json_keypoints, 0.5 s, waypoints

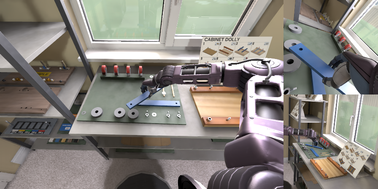R 521 -155 83, -5 9 -99, 89 45 0, 30, tips 13 17 104, 17 60 105, 3 60 105, -11 59 102, -23 55 92. Base. Head -15 49. Camera 126 -23 556, 63 -17 -75, -26 -97 0
{"arm": {"points": [526.7, -165.3, 201.9, 498.3, -166.0, 82.6, 543.2, -143.2, 82.4], "thumb": [13.3, 16.8, 104.3], "index": [16.9, 59.8, 105.4], "middle": [2.6, 59.5, 105.2], "ring": [-11.1, 59.5, 102.0], "little": [-22.8, 54.8, 91.8]}, "base": [0.0, 0.0, 0.000], "head": [-0.261, 0.854]}

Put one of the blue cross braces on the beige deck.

{"arm": {"points": [479.1, -297.7, 219.4, 458.7, -305.0, 100.0, 479.4, -276.3, 100.0], "thumb": [12.3, 41.8, 96.2], "index": [16.8, 44.7, 101.4], "middle": [3.2, 50.3, 102.3], "ring": [-10.7, 57.4, 101.3], "little": [-22.7, 54.7, 91.8]}, "base": [0.0, 0.1, 0.000], "head": [-0.259, 0.854]}
